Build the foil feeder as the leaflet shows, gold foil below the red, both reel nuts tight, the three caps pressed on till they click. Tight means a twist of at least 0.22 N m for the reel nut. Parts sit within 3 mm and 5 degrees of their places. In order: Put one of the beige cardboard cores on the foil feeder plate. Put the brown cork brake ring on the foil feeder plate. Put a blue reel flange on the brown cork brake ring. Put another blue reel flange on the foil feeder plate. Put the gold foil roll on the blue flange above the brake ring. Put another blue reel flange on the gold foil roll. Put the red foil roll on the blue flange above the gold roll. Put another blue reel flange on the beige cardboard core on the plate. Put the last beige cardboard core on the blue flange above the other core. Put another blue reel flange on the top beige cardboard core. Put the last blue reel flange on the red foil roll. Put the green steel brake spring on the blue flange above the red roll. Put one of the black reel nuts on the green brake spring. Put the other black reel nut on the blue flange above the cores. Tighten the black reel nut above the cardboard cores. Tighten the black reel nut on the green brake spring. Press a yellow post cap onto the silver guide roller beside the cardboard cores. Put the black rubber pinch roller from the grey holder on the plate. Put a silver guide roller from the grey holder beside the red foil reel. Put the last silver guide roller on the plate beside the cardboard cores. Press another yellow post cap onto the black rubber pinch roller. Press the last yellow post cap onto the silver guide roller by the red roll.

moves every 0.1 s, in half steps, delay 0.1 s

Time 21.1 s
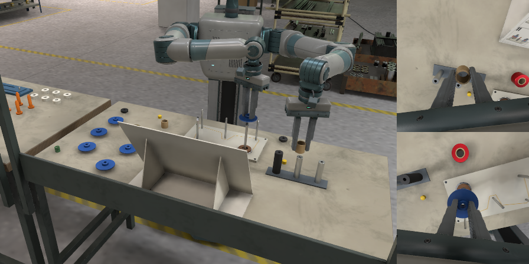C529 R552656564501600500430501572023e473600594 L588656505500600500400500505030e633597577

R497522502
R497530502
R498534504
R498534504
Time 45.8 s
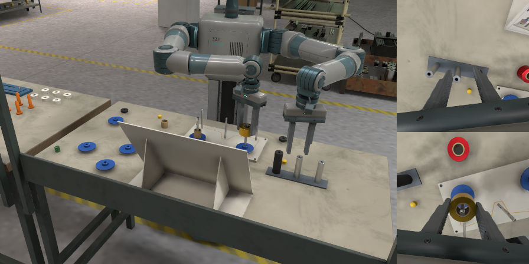C529 R552675564500600500430500572055e472610594 L589666515500600500400500504047e644603581

R498572504
R498554504
R499532503
R499518503
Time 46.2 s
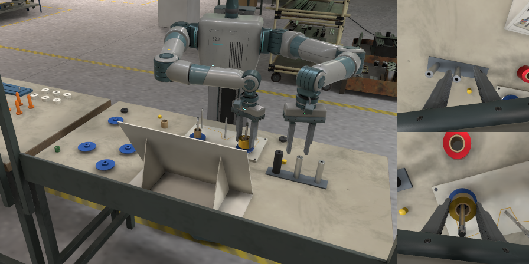C529 R552688564500600500430500572055e472618594 L589666515500600500400500504047e644603581

hold
R498502501500502500517
R498498501500506500500
R499496503500512500500
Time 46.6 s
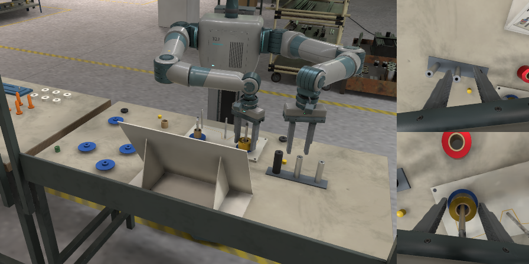C529 R552690564500600500431500572072e472619594 L589666515500600500400500504047e644602581

R499486503
R498472504
R498440504
R497408502
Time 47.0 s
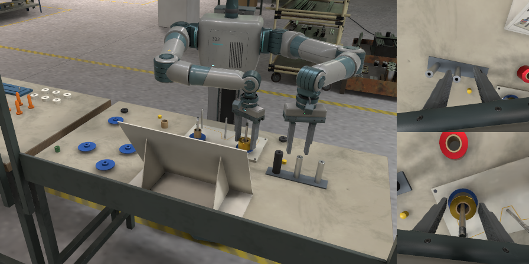C529 R552687564500600500434500575072e472618594 L589666515500600500400500504047e644603581

R494384501
R486380499 L498496504
R461404493 L491498508
R431436486 L478498511
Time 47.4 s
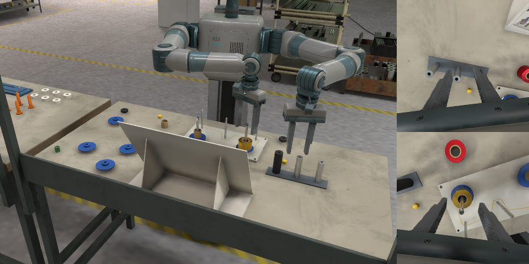C529 R550668564500600500434500575072e471608594 L589666515500600500400500504047e644602581

R400472479500498500500 L453500519
R378496474 L427502530
R367510474500496500500 L401504542
R361516472 L389506549500500500532
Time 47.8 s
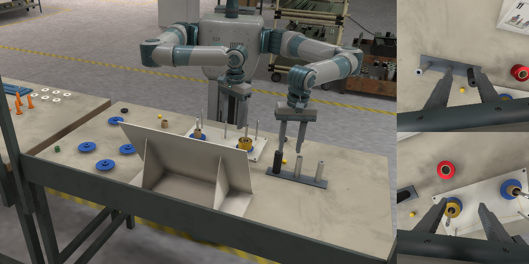C529 R534664560500600500434501575072e459604596 L581666518500600500400500504047e641603580

R361516472500496500500 L383512550
R362516470 L383520550
R363518471 L385532549e429514476
R363518471501498502500 L389542549e424516476
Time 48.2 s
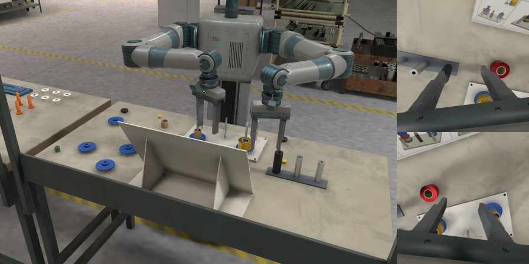C529 R510667555501600500432501573072e441607601 L561669527500600500400500504079e632604577

R361518472499496503500 L391550548
R360518471498496501476 L394556546
R362516470498496501500 L407558540
R362516470 L425556534
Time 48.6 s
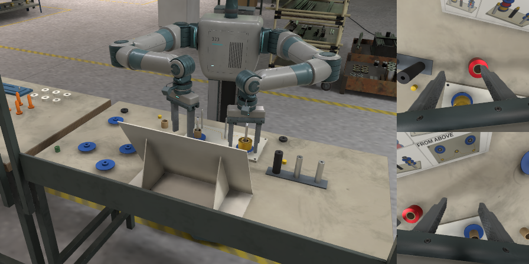C529 R486670549501600500430501572057e427609608 L543678534500600500400500504079e621607573

R365516470500498500500 L451544523
R365516470500496500500 L473530514
R365518470 L490514506
R365518470
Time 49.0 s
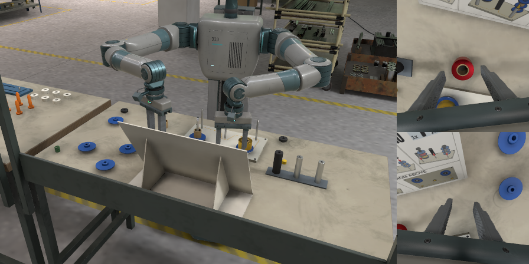C529 R463673544501600500429501570048e417611615 L534685538500600500400500504079e613611572

R366522472499498503500
R366524472499496503500
R366528472
R370530472498496501500
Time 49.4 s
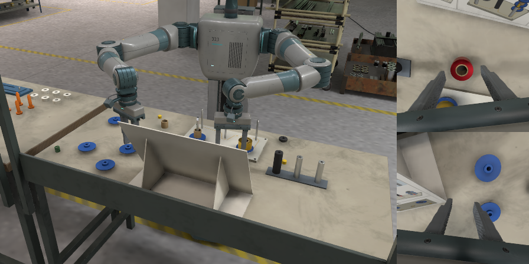C529 R439678539501600500428500569048e411613619 L534686538500600500400500504079e613612572

R383536473
R400538479
R432534485
R463524492
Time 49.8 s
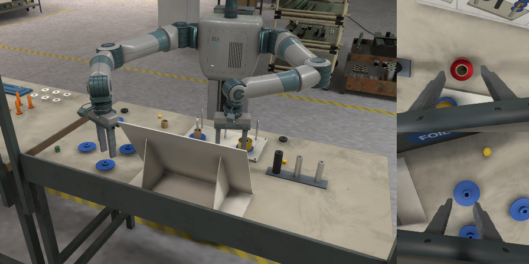C529 R419684534501600500427501568048e411616620 L534686538500600500400500504079e613612572

R486514497
hold
hold
hold
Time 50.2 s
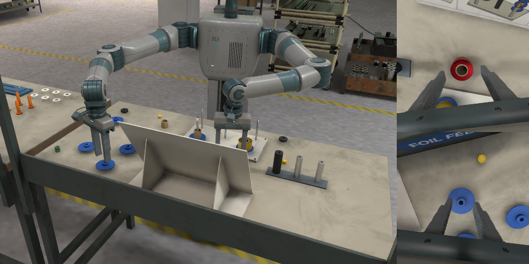C529 R416687533501600500427501568048e411617619 L534686538500600500400500504079e613612572

hold
hold
R504496502 L504500502
R508496502 L505500501
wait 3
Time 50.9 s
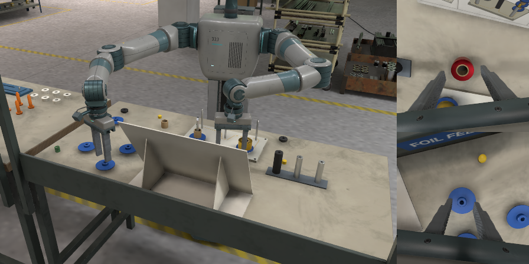C529 R416687533501600500427501568048e412617619 L535686538500600500400500504079e613612572

hold
R502500503 L501502502
R504502502 L503508501
R504514502501500502500 L503524501
R505524501 L503538501
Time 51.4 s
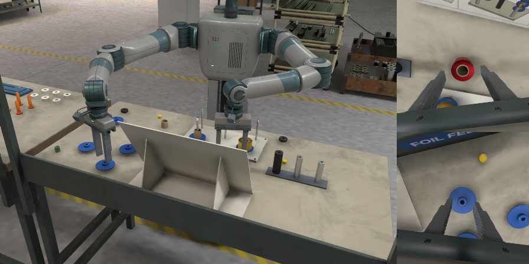C529 R417687533501600500427501568048e412617619 L535687538500600500400500504079e613612572

R505530501 L501544502
R504530502 L501540502
R502522503 L502528503
R502512503500500500468 L502516503500498500468
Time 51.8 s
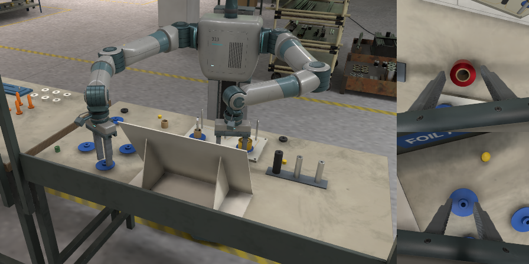C529 R417692533500600500427500568048e413620618 L535694538500600500400500505079e613616572

R502502503500506500500 L503506501500494500500
R501498502498510501500 L503500501500488500500
R501498502498510501500
hold
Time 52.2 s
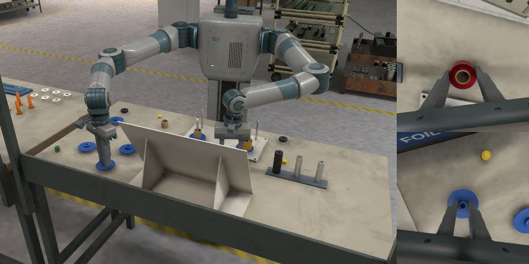C529 R417694533500600500429500570023e413621618 L535696538500600500400500502055e613618572

hold
R502496503500502500490 L501498502500498500490
R504490502 L503492501
R508478505500500500500 L504480500
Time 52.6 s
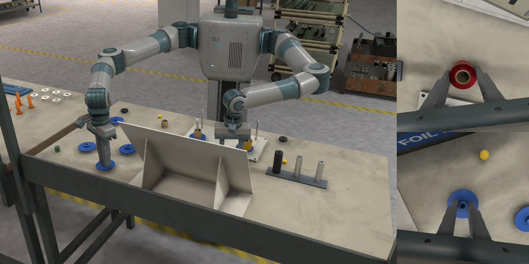C529 R417694533500600500431500572023e412621619 L535696538500600500400500499054e613618572

R526456508 L517458497
R546440514 L533436489500502500500
R578432520 L556422480
R602432524 L577418472500504500500
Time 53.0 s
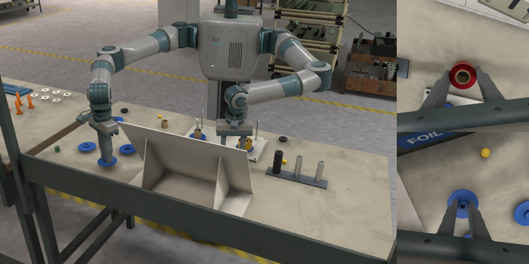C529 R420688534500600500431500572023e411618619 L537690537500600500400500498054e615615572

R618438531 L590420466
R625442531 L597420464
R628448532e522474479 L599420463500502500500
R630454533 L599424463
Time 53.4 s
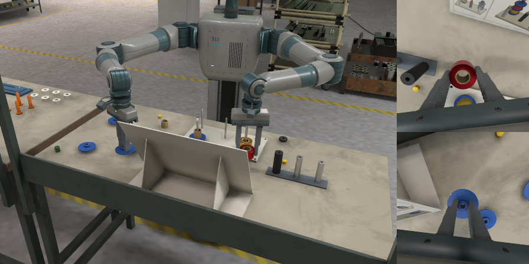C529 R438678538499600499431500572023e411613619 L551677531500600500400500500054e625608574

R631460535 L603430461499504498500
R631466535 L605440461
R633468533 L610446458499504498500
R633468533 L610452458
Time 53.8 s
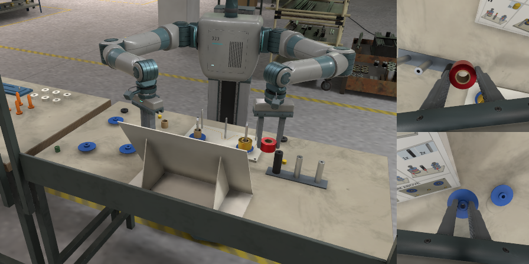C529 R461671543499600500431500572023e416609616 L568665524500600500400500502054e635602577

R633468533 L606458459500502500500
R631470535 L595462463500502500500
R631470535 L569472474499502498500
R630470536 L544482485
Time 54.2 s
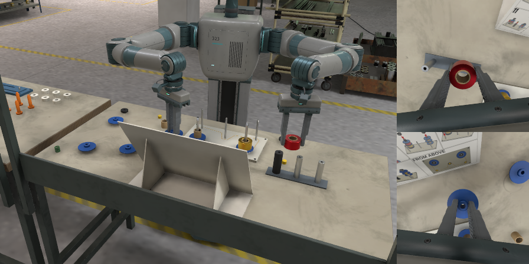C529 R484666548499600500431500572023e425607609 L586658516499600501400499504054e642599581

R630468536 L520490495
R630468536
R631468535 L501496502
R630470533
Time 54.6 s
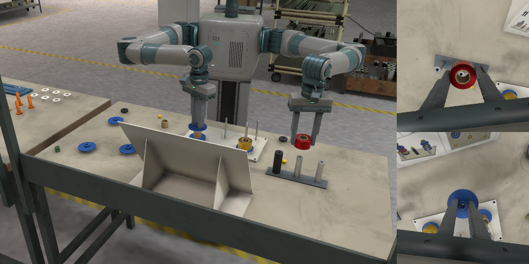C529 R506661554499600500431500572023e438604603 L592656514500600500400500504054e644598582

R630470533
R629470534
R629470534
R624474534
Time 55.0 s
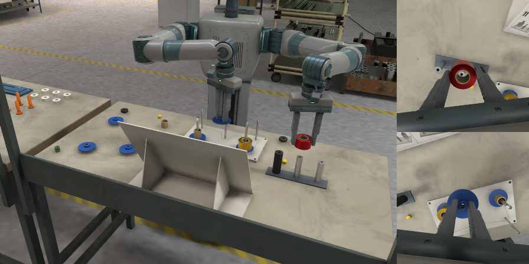C529 R529656559499600500431499572023e455600597 L592656514500600500400500504054e644598581

R608488530 L498496504
R587502524
R554514516
R528518511
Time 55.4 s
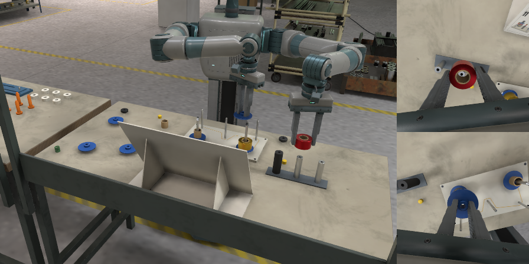C529 R549654563499600500431499572023e471598595 L593656514500600500400500504054e644598581

R509512506
hold
R499500503
hold
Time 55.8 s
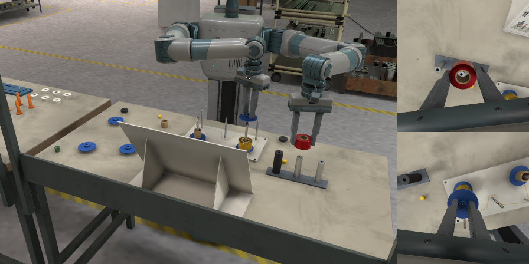C529 R552656564500600500431500572023e474599594 L592656514500600500400500504054e643598581

hold
hold
R497498502
R494498501 L495496503
R492498502
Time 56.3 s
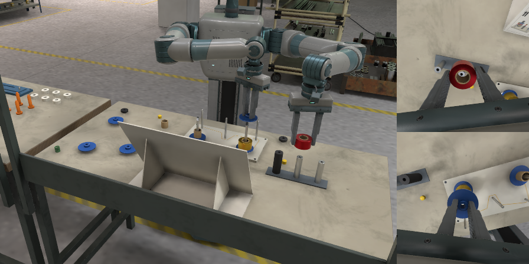C529 R552656564500600500431500572023e474600594 L592656514500600500400500504054e644598581

hold
L498496504
hold
hold
R499500503
